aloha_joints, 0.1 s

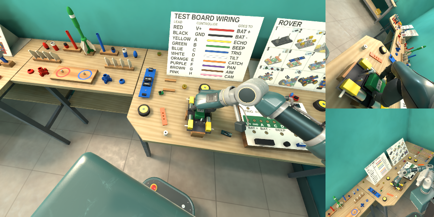R joints 66 38 -81 107 89 -54 -53, 460 38 837, 24 9 -97, -33 94 1, 18, tips 15 24 124, 15 69 125, 6 45 62, -10 43 56, -22 41 51. Torso joints 648. Base. Head 28 58. Camera 114 30 1354, 46 25 -85, 48 -88 0
[1.157, 0.664, -1.411, 1.862, 1.550, -0.940, -0.927, 0.19, 0.015, 0.024, 0.124, 0.015, 0.069, 0.125, 0.006, 0.045, 0.062, -0.010, 0.043, 0.056, -0.022, 0.041, 0.051, 0.648, 0.000, 0.000, 0.000, 0.496, 1.017]

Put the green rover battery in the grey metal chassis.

[1.151, 0.663, -1.415, 1.858, 1.536, -0.932, -0.932, 0.03, 0.017, 0.045, 0.118, 0.018, 0.048, 0.119, 0.006, 0.045, 0.063, -0.010, 0.044, 0.055, -0.021, 0.041, 0.052, 0.648, 0.000, 0.000, 0.000, 0.496, 1.017]
